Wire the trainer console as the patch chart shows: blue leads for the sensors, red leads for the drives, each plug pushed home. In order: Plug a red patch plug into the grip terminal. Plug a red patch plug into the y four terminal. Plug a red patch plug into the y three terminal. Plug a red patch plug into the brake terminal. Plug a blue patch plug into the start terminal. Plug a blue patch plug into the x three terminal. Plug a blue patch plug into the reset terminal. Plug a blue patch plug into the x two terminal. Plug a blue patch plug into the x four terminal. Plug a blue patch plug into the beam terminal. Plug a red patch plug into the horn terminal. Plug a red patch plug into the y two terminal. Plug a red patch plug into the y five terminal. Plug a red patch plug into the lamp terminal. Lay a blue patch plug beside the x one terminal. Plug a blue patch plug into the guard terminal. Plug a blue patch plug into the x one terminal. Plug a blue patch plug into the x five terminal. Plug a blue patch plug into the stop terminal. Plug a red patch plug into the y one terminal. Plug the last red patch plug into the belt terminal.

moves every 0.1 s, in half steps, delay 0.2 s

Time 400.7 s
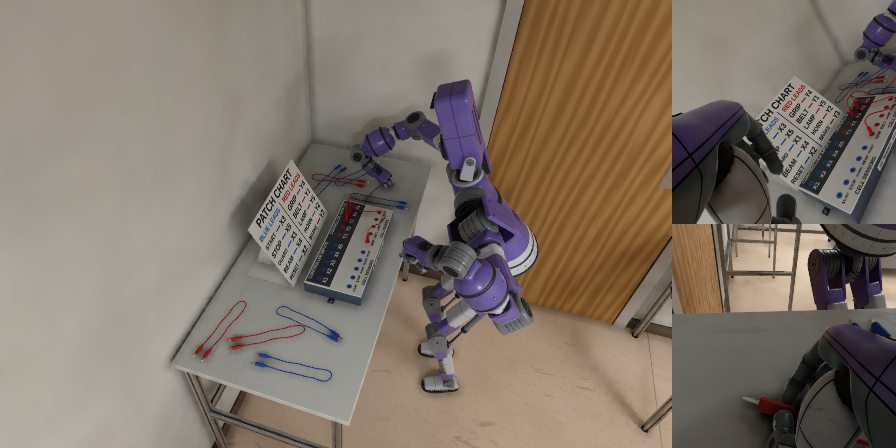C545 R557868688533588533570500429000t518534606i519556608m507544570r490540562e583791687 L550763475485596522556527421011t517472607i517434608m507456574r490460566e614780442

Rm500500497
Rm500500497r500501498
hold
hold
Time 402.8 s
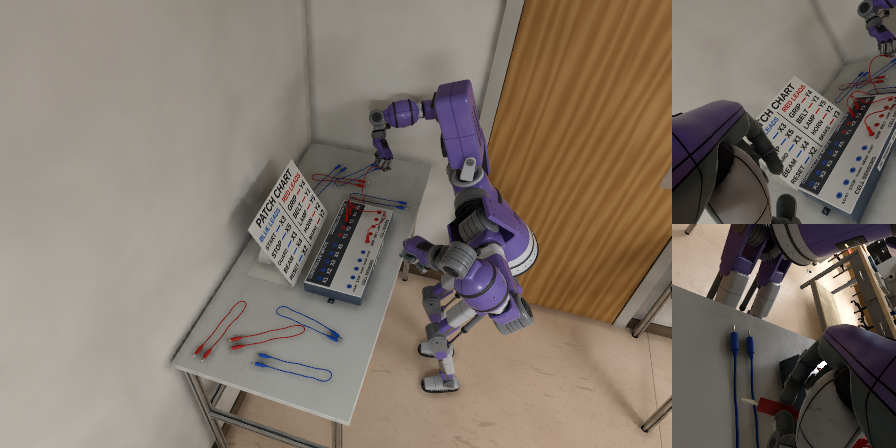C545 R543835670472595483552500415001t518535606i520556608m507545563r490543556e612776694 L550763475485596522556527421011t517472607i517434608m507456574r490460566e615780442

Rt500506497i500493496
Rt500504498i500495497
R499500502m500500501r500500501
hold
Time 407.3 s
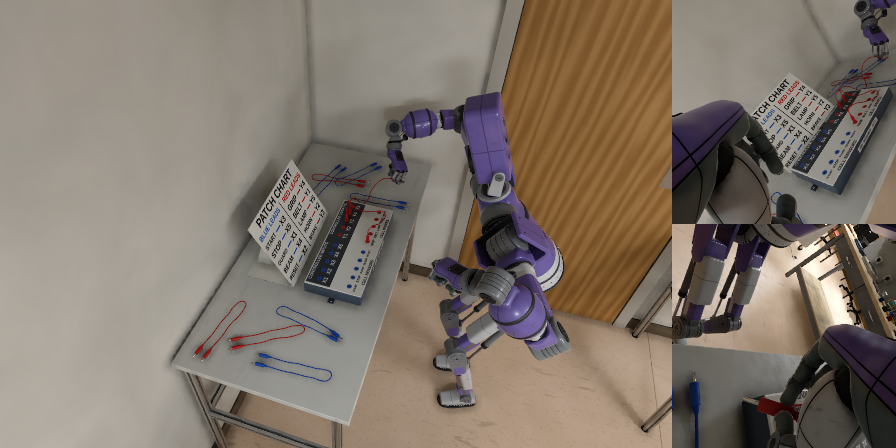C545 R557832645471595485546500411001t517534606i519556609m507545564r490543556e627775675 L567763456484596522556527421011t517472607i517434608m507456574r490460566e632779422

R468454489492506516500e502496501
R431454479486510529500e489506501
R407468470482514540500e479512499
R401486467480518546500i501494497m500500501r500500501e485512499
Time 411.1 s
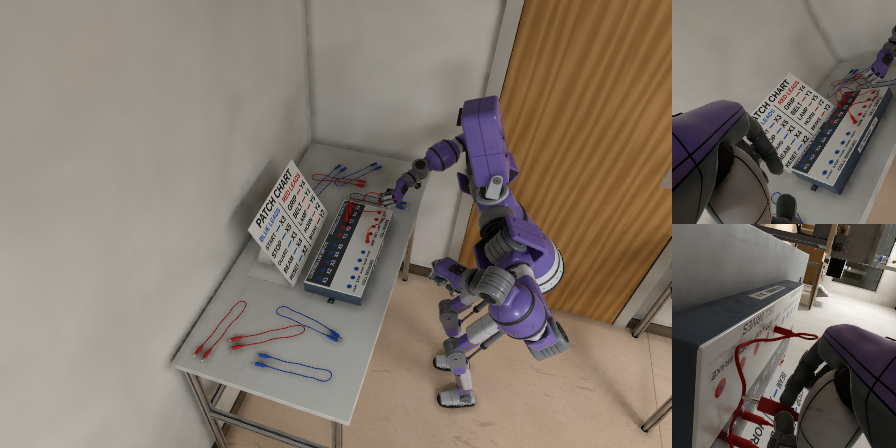C545 R539840623409541507493501400001t517534606i519555609m507545564r490543557e647791672 L567763456484596522556527421011t517472607i517434608m507456574r490460566e632780422

hold
hold
R500502500
R500506500
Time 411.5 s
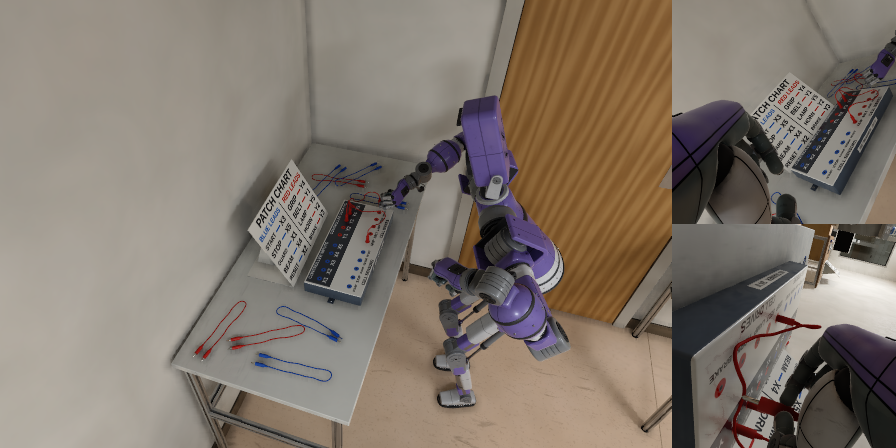C545 R539840623410541515484501401001t517534606i519555609m507545564r490543557e645789672 L567763456485596522556527421011t517472607i517434608m507456574r490460566e632780422

R500510500
R500514500e494504500
R498514499e489498502
R498516499e484494503
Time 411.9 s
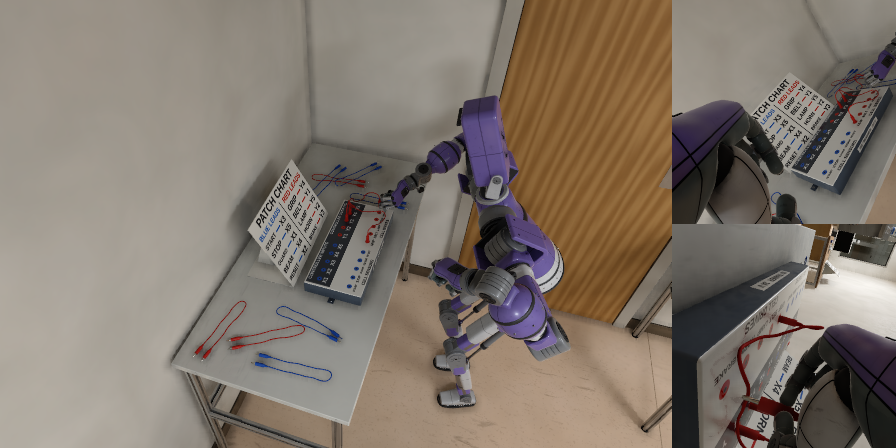C545 R539841623410541515484501401001t517534606i519555609m507545564r490543557e645790672 L567763456484596522556527421011t517472607i517434608m507456574r490460566e632780422

R498514499e484490505
R501512498e480488504
R501512498e484488505
R500510500e486490504
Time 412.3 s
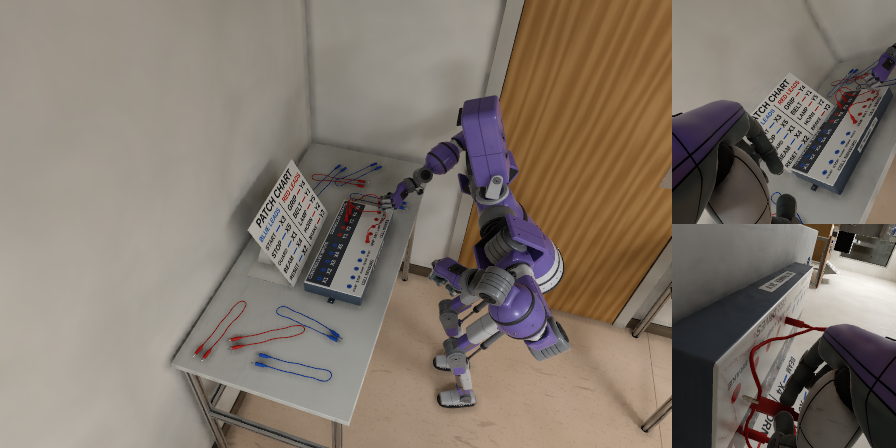C545 R539844622410541515484501401001t517534606i519555609m507545564r490543557e642789673 L567764456485596522556527421011t517472607i517434608m507456574r490460566e632780422

R502508501e491494501
R502506501e493494502
R504506501e494496500
R504506501e497496501
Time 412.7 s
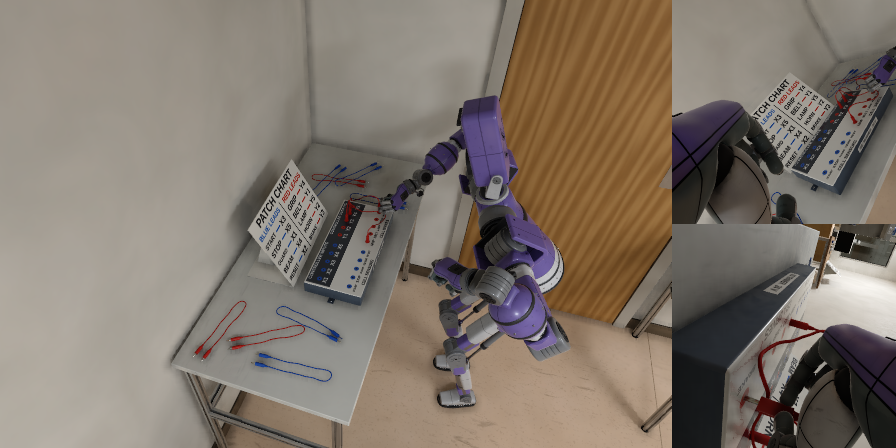C545 R539846622410540515484501401001t517534606i519555609m507545564r490543557e640787674 L567763456484596522556527421011t517472607i517434608m507456574r490460566e632780422

Rt501505498e496494501
R500504500t501504498
hold
hold
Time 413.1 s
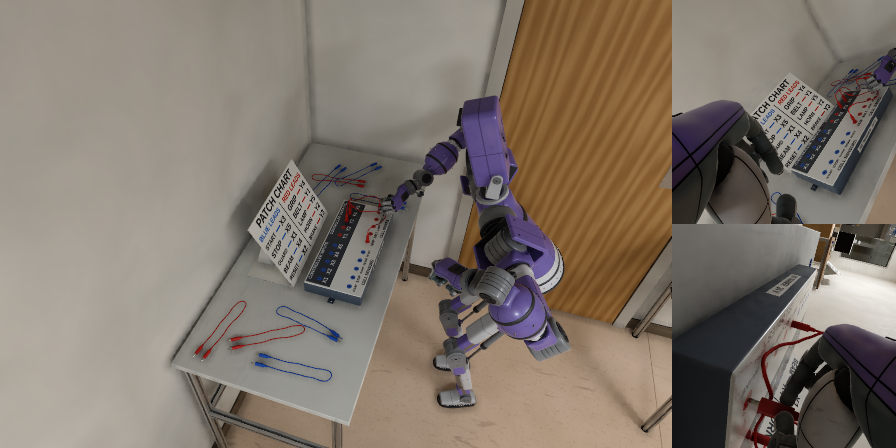C545 R540846622410540515484501401001t517534606i519555609m507545564r490543557e639786674 L567763455484596522556527421011t517472607i517434608m507456574r490460566e632780422

Rt501505498i501494496
Rt501506498i501493496r500500499
Rt502509496i502490494
R502504501t502514493i503486491
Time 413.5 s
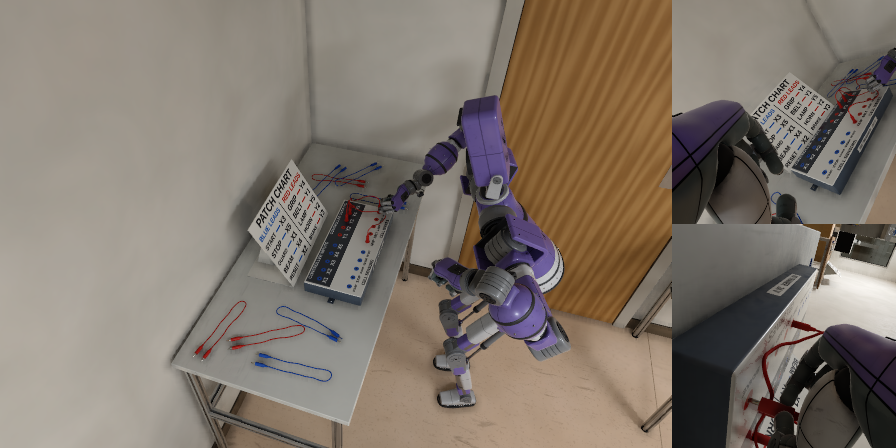C545 R540846622410540515484501401001t517534606i519555609m507545564r490543557e638785674 L567764455485596522556527421011t517472607i517434608m507456574r490460566e632780422

R502506501t502517490i503483488
R502512501t502517490i503483488m500500499e484492503
R500516500t503518490
R500522500
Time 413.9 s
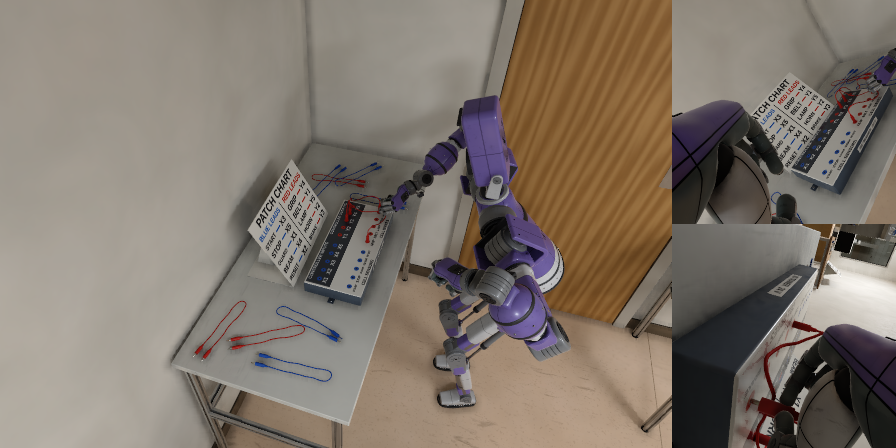C545 R540847622410540515484501401001t517535606i519556609m507545564r490543556e638785674 L567764455484596522556527421011t517472607i517434608m507456574r490460566e632780422

R502526501
R502528501
R502524501
R503522499
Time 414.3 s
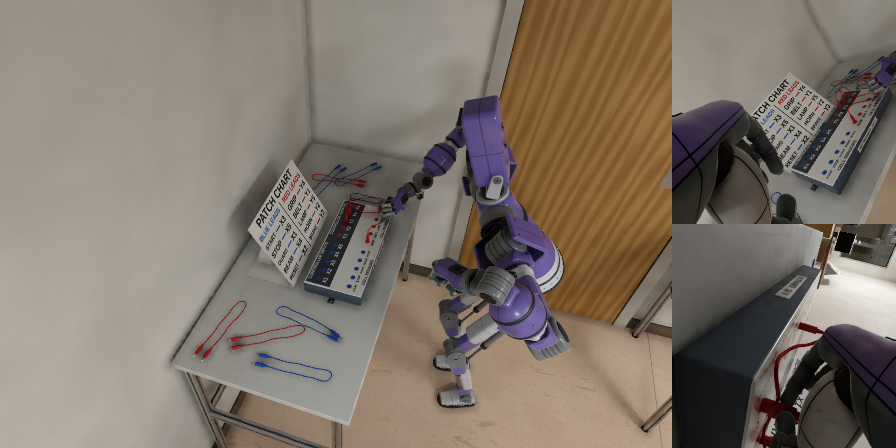C545 R540850622409540515484501401000t515535606i519556609m507545563r490543556e634784674 L568763455484596522556527421011t517472607i517434608m507456574r490460566e632780422

hold
hold
R502506501
R502498501500500500500t506514493i503486491m500500501r500500501
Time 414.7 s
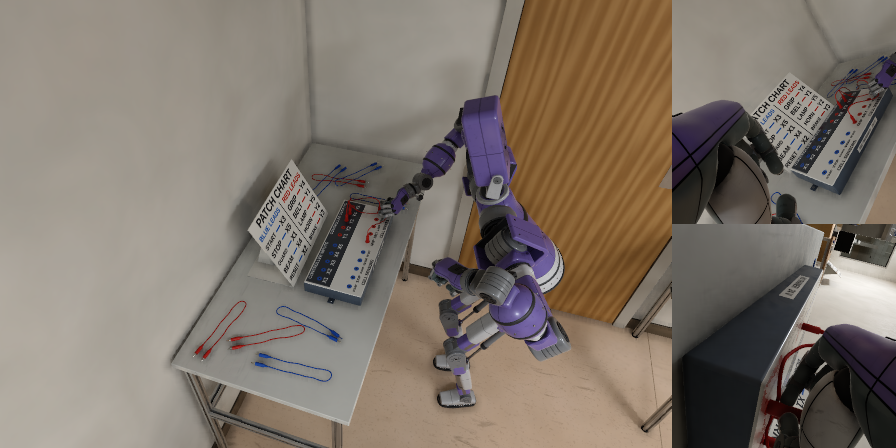C545 R540851622409539515484500401000t513535606i519555609m507545563r490543556e632784675 L568764456484596522556527421011t517472607i517434608m507456574r490460566e632780422

R509492499t505505497i501497495m500499506r500498505e510496501
R516482497t503496500i499507498m500499509r500499505e522494499
R523464495t502494501i499510499m499501507r500498507e543490498
R523444495t501499501i499505501m499500506r500499506e554484495
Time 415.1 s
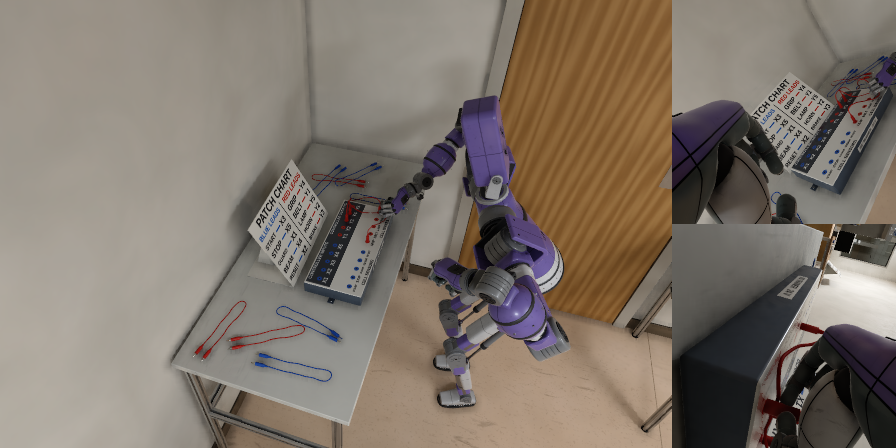C545 R540850623409540515484500401001t516535606i518557608m507544566r490542559e634784675 L567764456485596522556527421011t517472607i517434608m507456574r490460566e632780422

R511430498t500495501i499505501
R500422500t499491501i499508500m500500502
R489434496497498495500t499486500i499513499m500500501
R481452487496494488500t498486504i498516506
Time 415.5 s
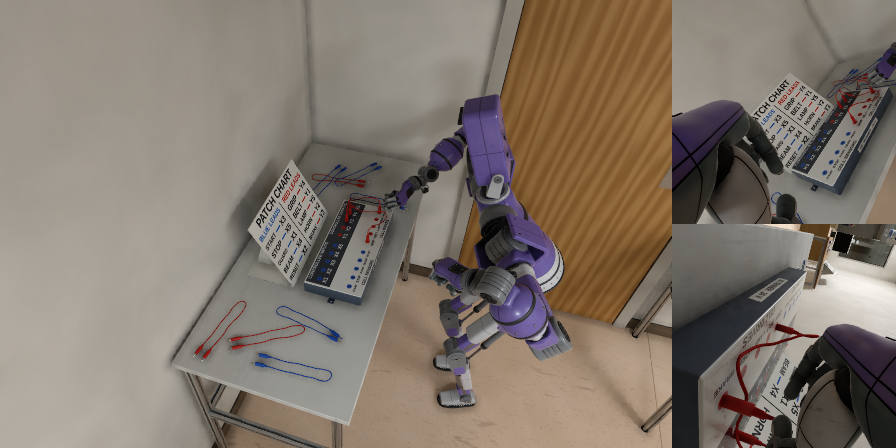C545 R544838622409540515484500401009t517530607i517565608m506544574r490540566e643781673 L568763455484596522556527421011t517472607i517434608m507456574r490460566e633779422

R474464483494492485500t497486511i498517514
R472466482494490487500t499486515i499513515
R474464485496490488500
R475468485496492488500
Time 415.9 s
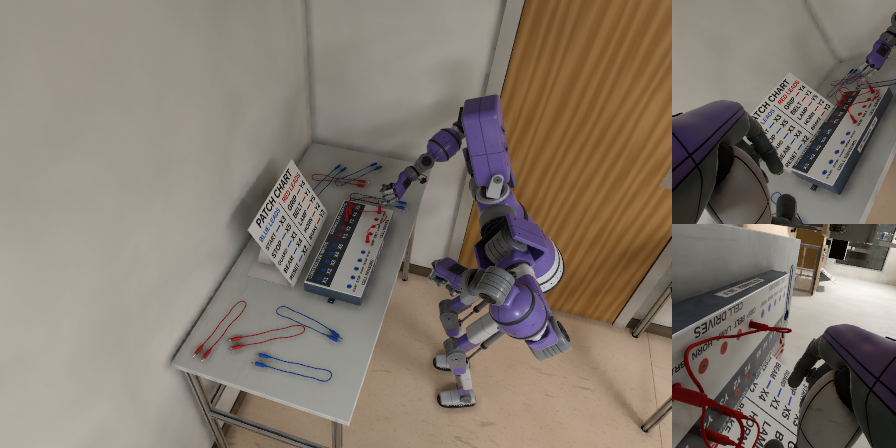C545 R540829619412547510488499401038t515512615i515586619m506544574r490540566e642773674 L567764456485596522556527421011t517472607i517434608m507456574r490460566e633779422

R474476483494494485500
R472484484496496486500
R474488483496496486500
R474488483497496484500
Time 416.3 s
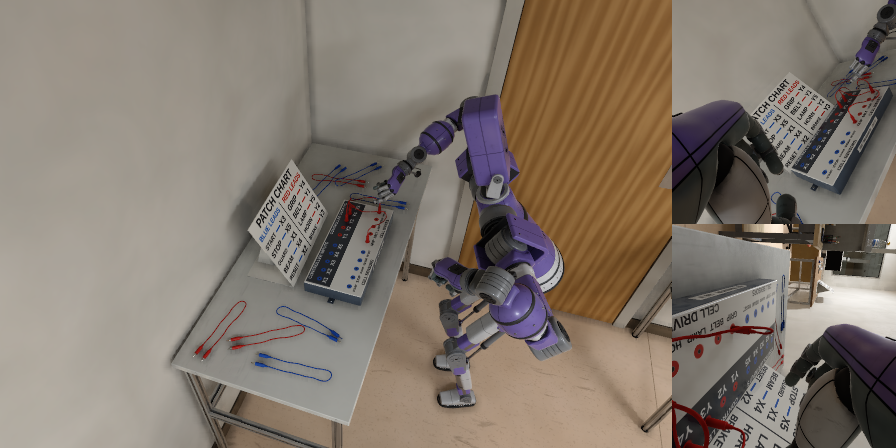C545 R535823616417556504493496400047t515504623i515590624m506544574r490540566e634766674 L567763456484596522556527421011t517472607i517434608m507456574r490460566e633779422

R474486483496496486500e461490495
R474488483496496486500e465496497
R476488483496496486500e467500497
R474486485497498484500e458488492
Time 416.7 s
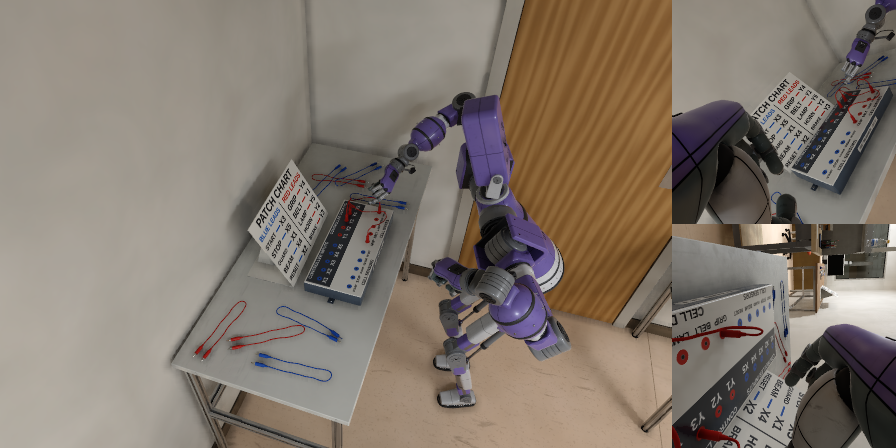C545 R530822613423564500495495400047t515504623i515590624m506544574r490540566e625761673 L567764455485596522556527421011t517472607i517434608m507456574r490460566e632779422

R463490477497500478500e436468483
R451494462495502471500e410452467
R446498454494504468500
R443498449494506466500
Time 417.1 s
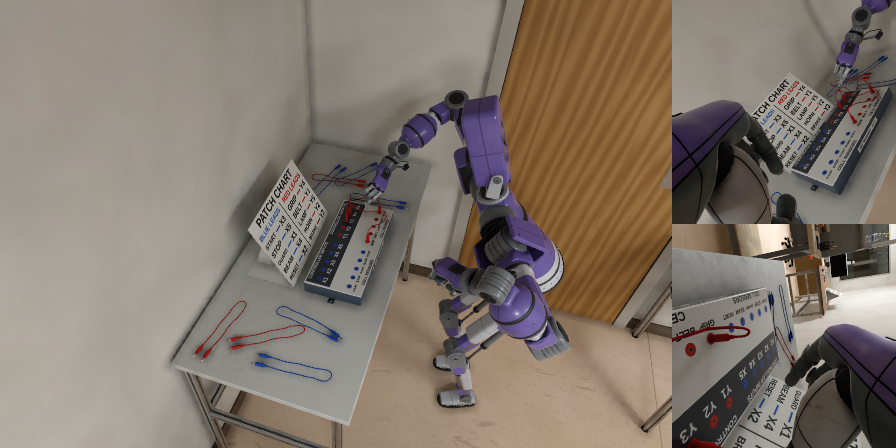C545 R524820609433574498495493400047t515504623i515590624m506544574r490540566e615758671 L568763456484596522556527421011t517472607i517434608m507456574r490460566e632780422

R434496433493514458500e389468435
R425498409491526446500e375476415
R432504390490534442500e378488404
R444504386490538444500e392498400
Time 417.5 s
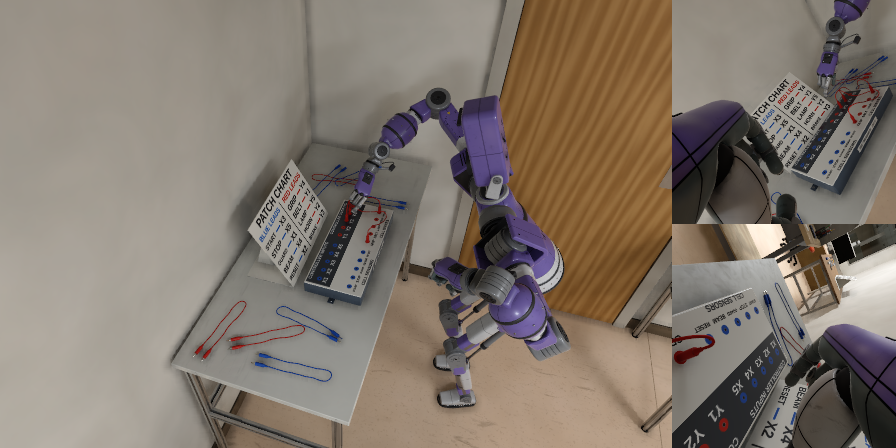C545 R512820596457590499485491402047t515504623i515590624m506544574r490540566e594749660 L568763456484596521556527421011t517472607i517434608m507456574r490460566e632780422

R464502395490540448500e416504410
R479498413491536457500e439522437
R490502437495528471500e458542469
R496508463496518482500e475544492
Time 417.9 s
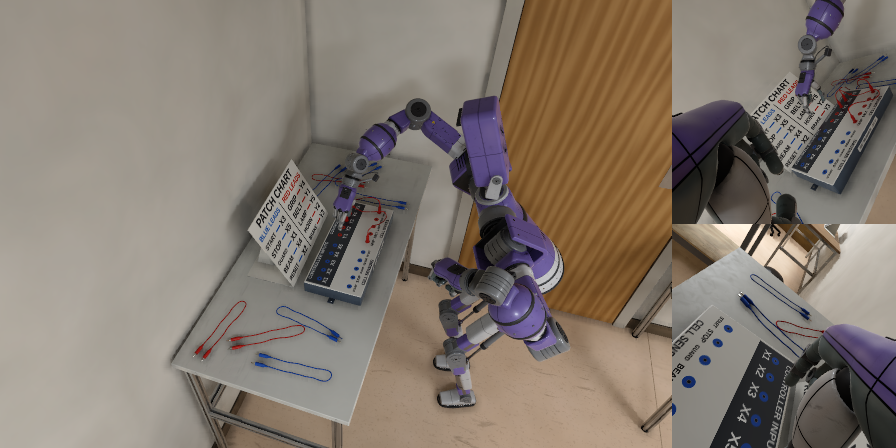C545 R504821574495600498457496410047t515504623i515590624m506544574r490540566e571748641 L567764455485596522556527421011t517472607i517434608m507456574r490460566e632780422

R498508482497510490500e487532500
hold
R500500500
hold
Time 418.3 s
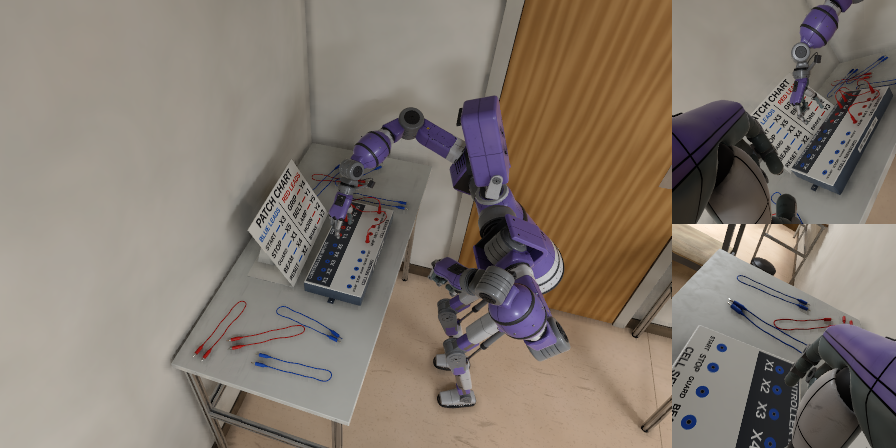C545 R503822567507600496447500415047t515504623i515590624m506544574r490540566e565755636 L567764456485596522556527421011t517472607i517434608m507456574r490460566e632780422

hold
hold
B500501500
B501504500
B502509500
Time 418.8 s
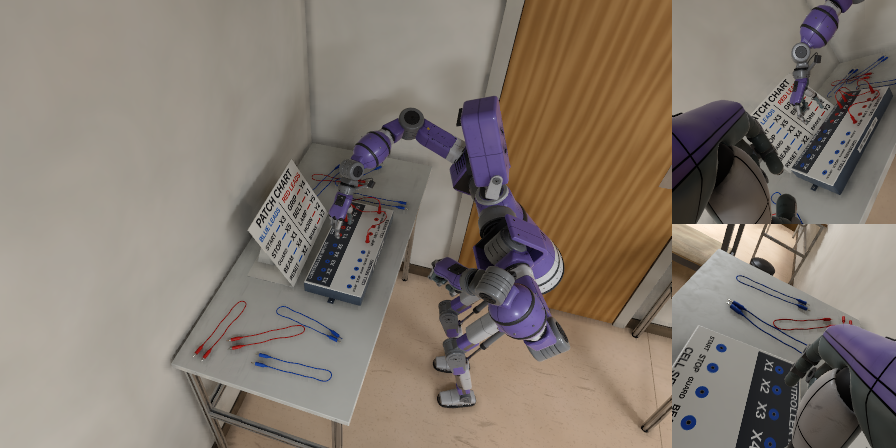C545 R503822567507600496447500415047t515504623i515590624m506544574r490540566e565755637 L567763456484596522556527421011t517472607i517434608m507456574r490460566e632780422

B502515500
B502519500
B503523499
B504527499
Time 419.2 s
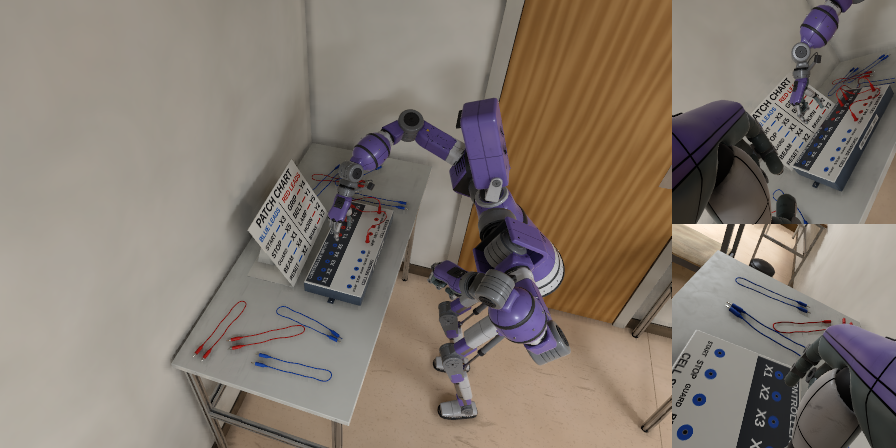C545 R502822563507600496447500415047t515504623i515590624m506544574r490540566e565755634 L566763452485596522556527421011t517472607i517434608m507456574r490460566e631780419

B505530499
B505534500
B505536500
B505537499
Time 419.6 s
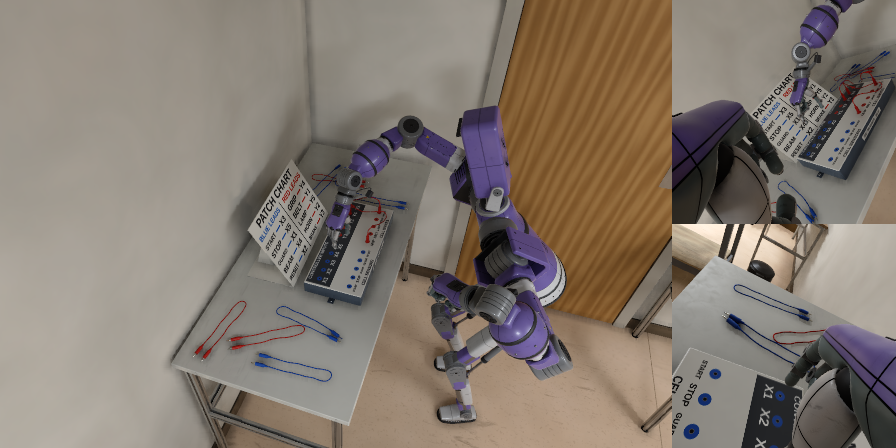C545 R500822552507600496447500415047t515504623i515590624m506544574r490540566e563755623 L564763441485596522556527421011t517472607i517434608m507456574r490460566e629780409

B506539499
B506540499
B506541499
B506540499
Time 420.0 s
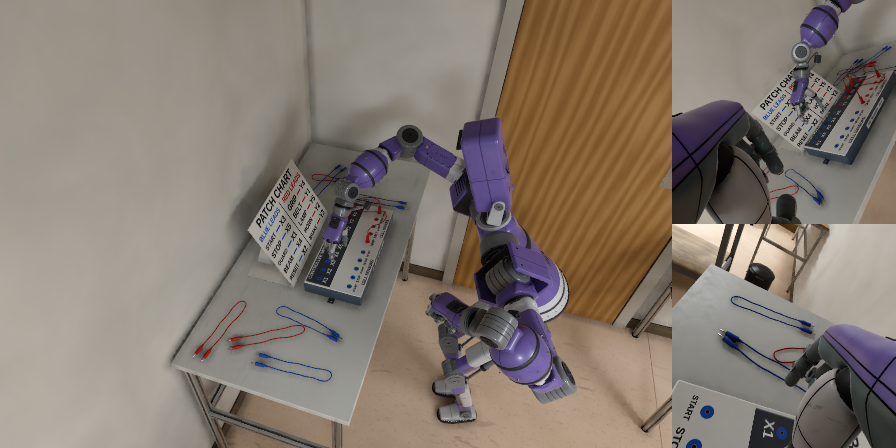C545 R498822537506600496447500415047t515504623i515590624m506544574r490540566e560755608 L561763425485596522555527421011t517472607i517434608m507456574r490460566e626780394

B506538500
B505537500
B505534499
B505532499
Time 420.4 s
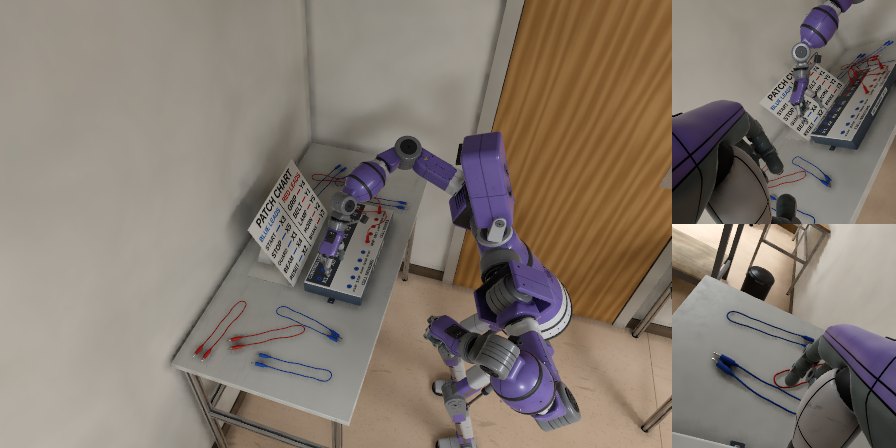C545 R494822521507600496447500415047t515504623i515590624m506544574r490540566e557755592 L558763409485596522555527421011t517472607i517434608m507456574r490460566e622780377

B504529499
B503525500
B503520500
B503517500
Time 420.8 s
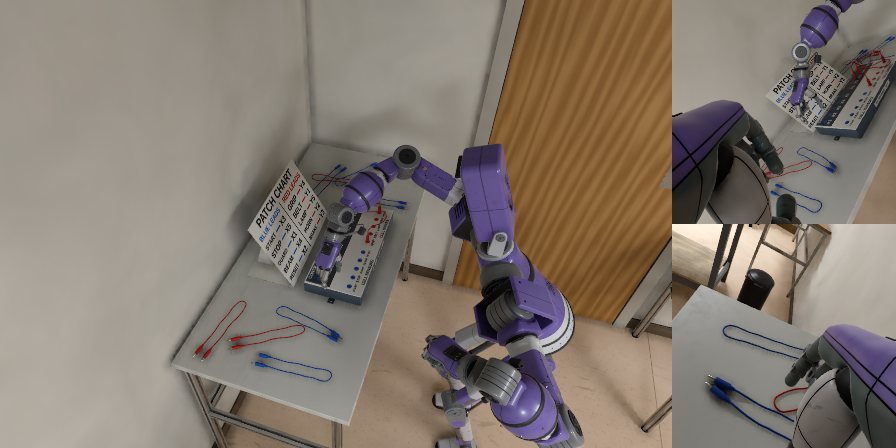C545 R492822508507600496447500415047t515504623i515590624m506544574r490540566e555755579 L555764396485596522555527421011t517472607i517434608m507456574r490460566e620780364

B502512499
B501507500
hold
hold
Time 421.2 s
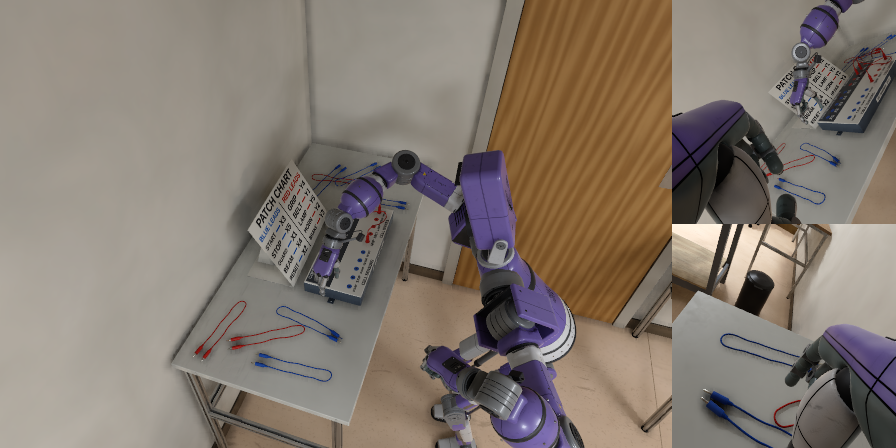C545 R491822502507600496446500416047t515504623i515590624m506544574r490540566e554755572 L554764390485596522555527421011t517472607i517434608m507456574r490460566e618780357

hold
hold
hold
hold
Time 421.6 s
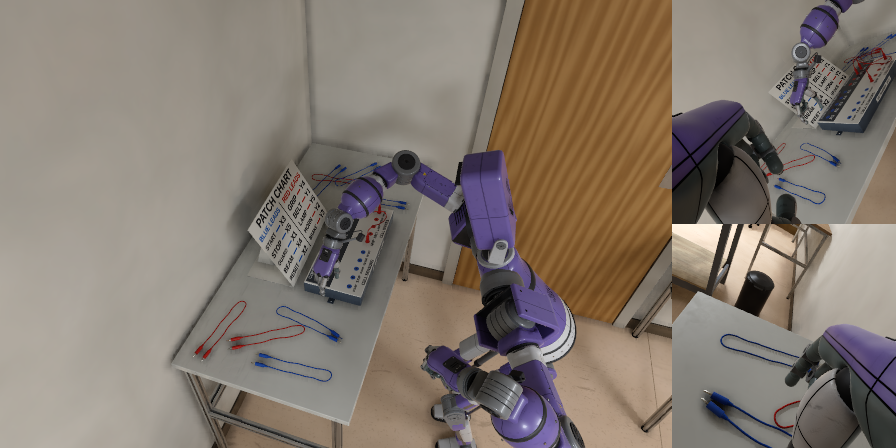C545 R491822502507600496447500415047t515504623i515590624m506544574r490540566e553755571 L554763390485596522555527421011t517472607i517434608m507456574r490460566e618780356

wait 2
R499498502
R499494508502500501500
R498486518504502501500
R497480528507502504500
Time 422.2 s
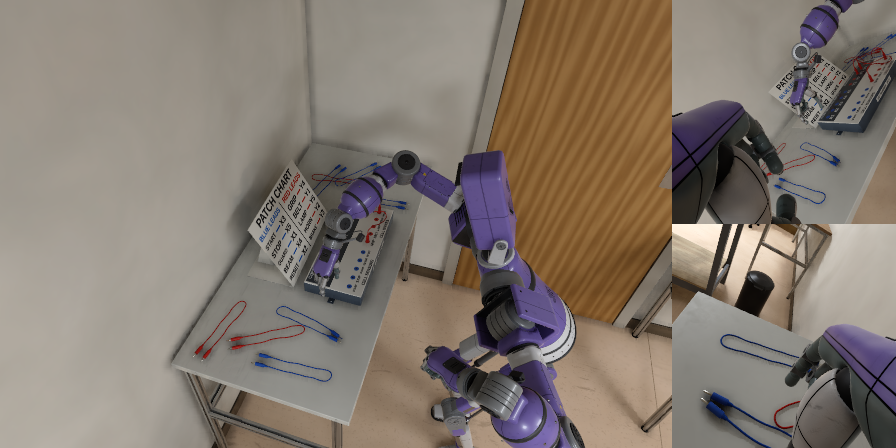C545 R491822502507600496447500415047t515504623i515590624m506544574r490540566e553755571 L554763390485596522555527421011t517472607i517434608m507456574r490460566e618780356

R496474537509504505500e516472508
R496466543509504505500e523462508
R497458552511504504500e528458510
R500452561513506504500e533458513
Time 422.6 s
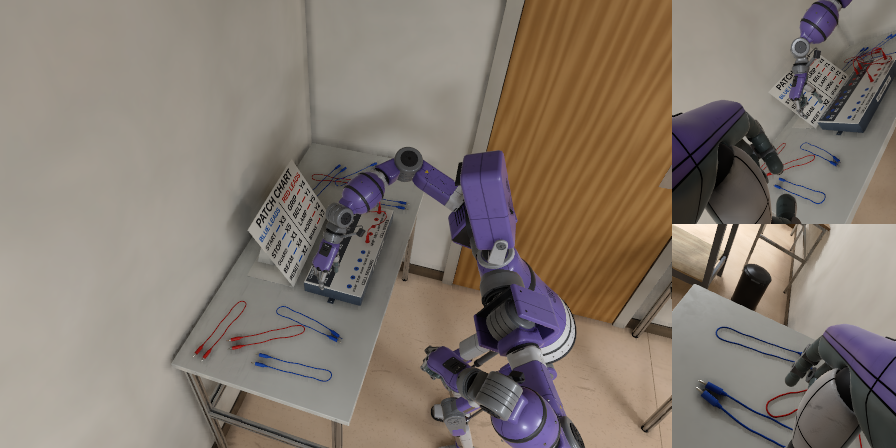C545 R490818507504600500445502416047t515504623i515590624m506544574r490540566e556752573 L554763390485596522555527421011t517472607i517434608m507456574r490460566e618780356

R502444568513508506500e539454515
R505440573513510506500e545454517
R508432581515510507500e551452517
R517428586515512507500e559452518
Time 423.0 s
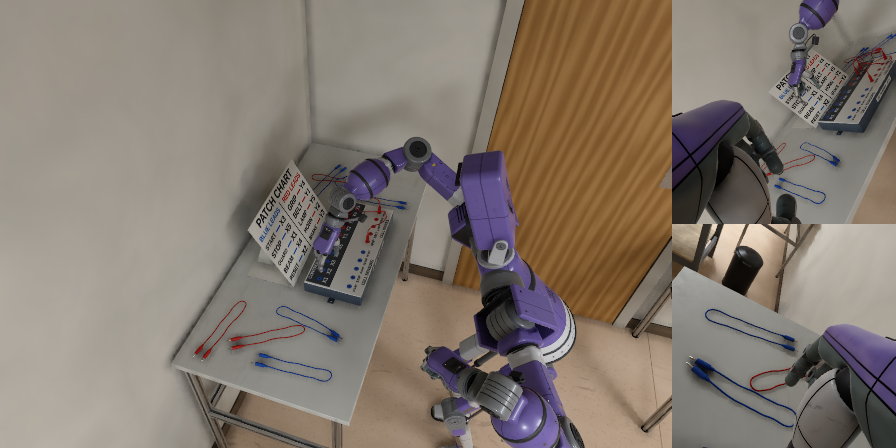C545 R490809520501600508442507419047t515504623i515590624m506544574r490540566e562743576 L554763390485596522555527421011t517472607i517434608m507456574r490460566e618780356

R524422591513514506500e567454521
R532420593511516506500e573456521
R538420593511516506500e576460519
R546422594509516505500e581468521
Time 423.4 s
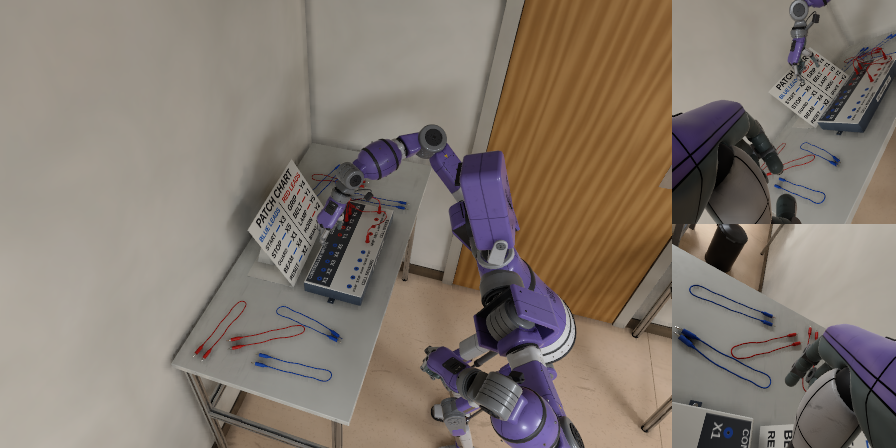C545 R493794537496599517435510425047t515504623i515590624m506544574r490540566e575734580 L554764390485596522555527421011t517472607i517434608m507456574r490460566e618780356

R556424591504516506500e585474523
R563428587503516505500e590482522
R569434583501514504500e588490521
R573442577497514503500e588498521
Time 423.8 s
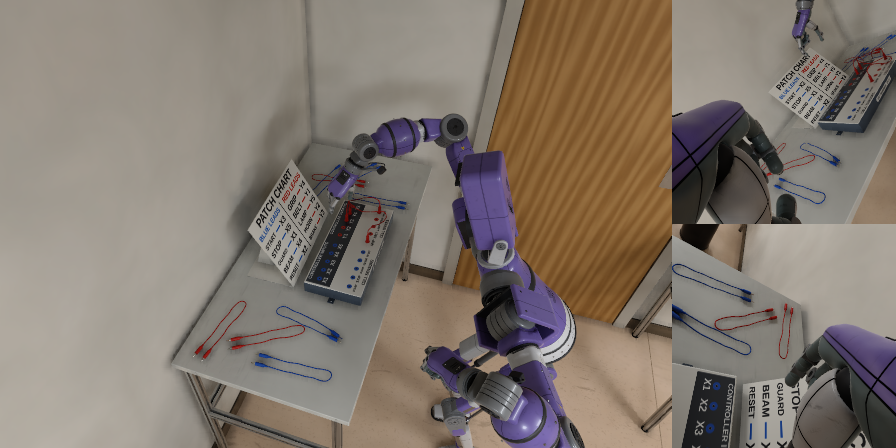C545 R502778557494597522426510434047t515504623i515590624m506544574r490540566e592727585 L554764390485596522555527421011t517472607i517434608m507456574r490460566e618780356

R579448571495512503500e588506521
R581458566492512504500e588516521
R582466557490510503500e582524519
R581474548487506502500e578530520
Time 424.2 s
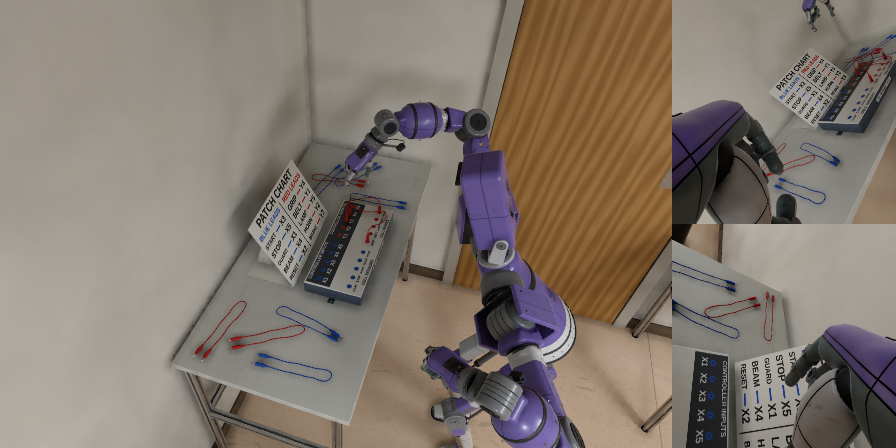C545 R517766573492598520420506441047t515504623i515590624m506544574r490540566e610727590 L554763390485596522555527421011t517472607i517434608m507456574r490460566e618780356

R578482539485502501500e569538519
R574490531484500503500e563544519
R568496523484498503500e556546517
R562500517484496503500
